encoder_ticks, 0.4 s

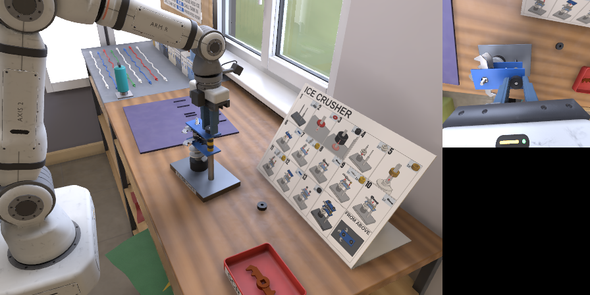R joints -8 10 105 0 64 -10, 515 63 195, 1 0 -100, 31 -95 1, 25. Torso joints 405. Camera 266 -694 643, 29 79 -54, 94 -35 0
1957,2163,3245,2044,2781,1934,25,405

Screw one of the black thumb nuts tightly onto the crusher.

1958,2161,3247,2047,2779,2511,0,405
